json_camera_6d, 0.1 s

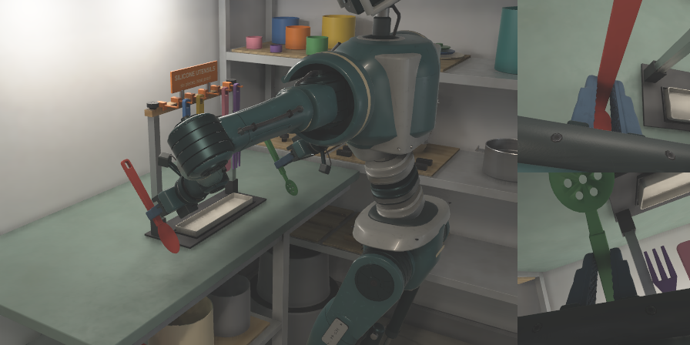R 67 -27 1805, -70 44 57, -56 17 -81, 16. L -235 90 1395, -65 41 64, 57 -29 77, 16. Base. Camera 694, 0 -94 -33
{"right": {"position": [0.067, -0.027, 1.805], "rotation": [0.450, 0.884, -0.125, -0.556, 0.168, -0.814], "gripper": 0.016}, "left": {"position": [-0.235, 0.090, 1.395], "rotation": [-0.499, -0.865, 0.040, 0.568, -0.292, 0.769], "gripper": 0.016}, "base": [0.000, 0.000, 0.000]}

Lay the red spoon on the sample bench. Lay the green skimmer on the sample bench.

{"right": {"position": [0.077, -0.025, 1.842], "rotation": [0.572, 0.792, -0.213, -0.558, 0.184, -0.809], "gripper": 0.000}, "left": {"position": [-0.255, 0.113, 1.377], "rotation": [-0.606, -0.783, 0.139, 0.558, -0.295, 0.776], "gripper": 0.000}, "base": [0.000, 0.000, 0.000]}
